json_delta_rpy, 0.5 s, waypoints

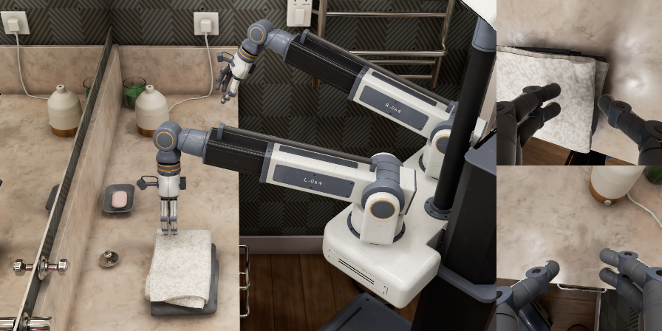R 711 80 193, 35 31 -88, 80 -58 11, 42, tips 0 -30 145, 12 29 147, -12 29 147. L 447 529 108, -22 23 -95, 68 -67 -32, 39, tips 0 29 146, 12 -27 147, -12 -28 147. Camera -540 1280 1308, 53 -56 -63, -72 -70 1

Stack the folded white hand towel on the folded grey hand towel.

{"right": {"position": {"x": -0.2, "y": 0.1, "z": -0.7}, "rotation": {"roll": 0.0, "pitch": -0.1, "yaw": 0.4}, "thumb": {"thumb_x": 0.0, "thumb_y": -0.6, "thumb_z": 0.0}, "index": {"index_x": 0.0, "index_y": -0.1, "index_z": 0.1}, "middle": {"middle_x": 0.0, "middle_y": 0.5, "middle_z": -0.3}}, "left": {"position": {"x": -1.9, "y": 1.9, "z": -2.2}, "rotation": {"roll": -1.8, "pitch": -1.9, "yaw": 0.1}, "grip": 0.33, "thumb": {"thumb_x": 0.0, "thumb_y": 3.6, "thumb_z": 0.0}, "index": {"index_x": 0.0, "index_y": -3.5, "index_z": 0.0}, "middle": {"middle_x": 0.0, "middle_y": -3.5, "middle_z": 0.0}}}
